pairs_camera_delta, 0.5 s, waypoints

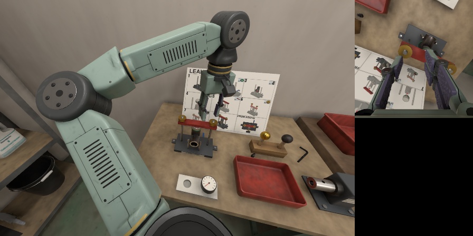R 117 -19 449, 0 75 66, -98 13 -15, 43. Base. Head 11 41. Camera 486, 0 -75 -66

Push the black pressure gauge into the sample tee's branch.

position x=-15 y=-2 z=+2 rotation rx=-0.1 ry=-16.8 rz=-14.7 | base forward=+0 left=+0 turn_left=+0.0
